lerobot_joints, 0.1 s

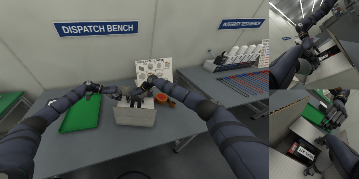R joints 74 11 -82 61 102 -61 -51, 585 57 890, 0 0 -100, -3 100 0, 96, tips 15 -9 123, 21 105 124, 4 106 125, -12 106 121, -28 104 102. L joints 48 47 -50 78 128 -65 -76, 557 172 931, 4 -53 -85, -13 84 -53, 0, tips 15 -42 123, 22 -51 126, 4 -50 125, -12 -51 122, -28 -53 109. Torso joints 692. Base. Head 7 41. Camera 133 11 1411, 75 9 -66, 12 -99 0
{"right_j1.pos": 74.2, "right_j2.pos": 11.1, "right_j3.pos": -81.6, "right_j4.pos": 60.9, "right_j5.pos": 101.8, "right_j6.pos": -61.0, "right_j7.pos": -51.0, "right_grip.pos": 100, "right_thumb_x.pos": 15.4, "right_thumb_y.pos": -8.5, "right_thumb_z.pos": 123.3, "right_index_x.pos": 20.7, "right_index_y.pos": 105.3, "right_index_z.pos": 124.3, "right_middle_x.pos": 4.4, "right_middle_y.pos": 106.3, "right_middle_z.pos": 124.7, "right_ring_x.pos": -12.3, "right_ring_y.pos": 106.5, "right_ring_z.pos": 121.3, "right_little_x.pos": -27.9, "right_little_y.pos": 104.2, "right_little_z.pos": 102.3, "left_j1.pos": 48.4, "left_j2.pos": 47.3, "left_j3.pos": -49.8, "left_j4.pos": 78.2, "left_j5.pos": 128.4, "left_j6.pos": -64.5, "left_j7.pos": -76.1, "left_grip.pos": 0, "left_thumb_x.pos": 14.5, "left_thumb_y.pos": -42.3, "left_thumb_z.pos": 123.3, "left_index_x.pos": 22.0, "left_index_y.pos": -51.4, "left_index_z.pos": 125.7, "left_middle_x.pos": 4.2, "left_middle_y.pos": -49.8, "left_middle_z.pos": 125.3, "left_ring_x.pos": -12.5, "left_ring_y.pos": -50.7, "left_ring_z.pos": 121.8, "left_little_x.pos": -27.7, "left_little_y.pos": -53.1, "left_little_z.pos": 109.2, "t1.pos": 691.8, "forward.pos": 0.0, "left.pos": 0.0, "turn_left.pos": 0.0, "pan.pos": 6.9, "tilt.pos": 41.2}

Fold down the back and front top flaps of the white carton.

{"right_j1.pos": 74.0, "right_j2.pos": 10.9, "right_j3.pos": -81.7, "right_j4.pos": 60.5, "right_j5.pos": 101.8, "right_j6.pos": -60.9, "right_j7.pos": -51.2, "right_grip.pos": 100, "right_thumb_x.pos": 15.5, "right_thumb_y.pos": -6.6, "right_thumb_z.pos": 124.0, "right_index_x.pos": 20.6, "right_index_y.pos": 105.5, "right_index_z.pos": 124.5, "right_middle_x.pos": 3.9, "right_middle_y.pos": 106.8, "right_middle_z.pos": 124.8, "right_ring_x.pos": -12.2, "right_ring_y.pos": 106.7, "right_ring_z.pos": 121.3, "right_little_x.pos": -27.9, "right_little_y.pos": 104.3, "right_little_z.pos": 102.3, "left_j1.pos": 48.2, "left_j2.pos": 54.2, "left_j3.pos": -51.6, "left_j4.pos": 91.1, "left_j5.pos": 123.0, "left_j6.pos": -54.5, "left_j7.pos": -61.8, "left_grip.pos": 0, "left_thumb_x.pos": 15.0, "left_thumb_y.pos": -44.5, "left_thumb_z.pos": 122.5, "left_index_x.pos": 21.0, "left_index_y.pos": -49.1, "left_index_z.pos": 125.0, "left_middle_x.pos": 4.3, "left_middle_y.pos": -50.0, "left_middle_z.pos": 124.8, "left_ring_x.pos": -12.5, "left_ring_y.pos": -50.7, "left_ring_z.pos": 121.8, "left_little_x.pos": -27.7, "left_little_y.pos": -53.4, "left_little_z.pos": 109.2, "t1.pos": 691.4, "forward.pos": 0.0, "left.pos": 0.0, "turn_left.pos": 0.0, "pan.pos": 6.9, "tilt.pos": 41.2}
